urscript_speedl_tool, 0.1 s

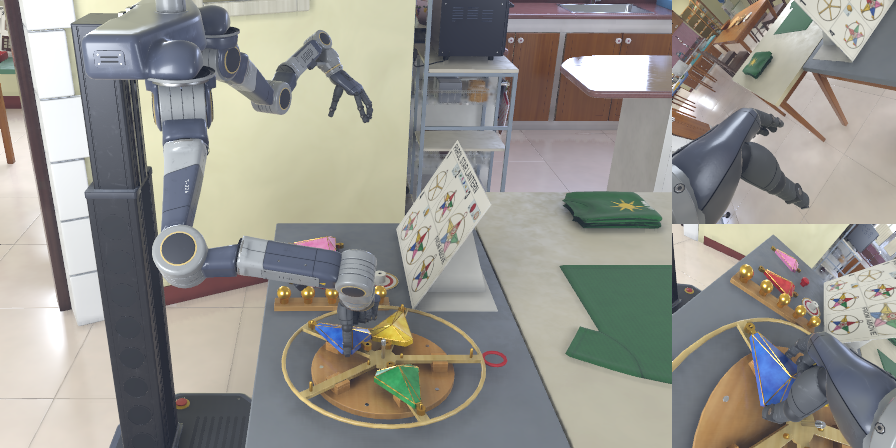R 33 815 1210, -1 100 1, 10 -1 100, 52, tips 15 1 125, 15 92 126, 6 45 63, -10 43 56, -22 41 51. L 43 651 2171, -1 100 0, -91 0 42, 96, tips 15 12 123, 21 -106 124, 4 -106 125, -13 -107 122, -28 -104 102. Base. Camera 1650, 0 43 91, 100 -1 0

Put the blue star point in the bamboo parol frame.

speedl(in_tool([0.002, 0.000, 0.027, 0.00, 0.00, 0.00]), a=5) # right
rq_move(157) # right
set_thumb([-0.005, -0.074, 0.010]) # right
set_index([-0.008, 0.069, 0.021]) # right
set_middle([0.000, 0.000, 0.000]) # right
set_ring([0.000, 0.000, 0.000]) # right
set_little([0.000, 0.000, 0.000]) # right
speedl(in_tool([0.000, 0.000, 0.000, 0.00, 0.00, 0.00]), a=5) # left
rq_move(0) # left
set_thumb([0.000, 0.000, 0.000]) # left
set_index([0.000, 0.000, 0.000]) # left
set_middle([0.000, 0.000, 0.000]) # left
set_ring([0.000, 0.000, 0.000]) # left
set_little([0.000, 0.000, 0.000]) # left
set_base([0.000, 0.000, 0.00])
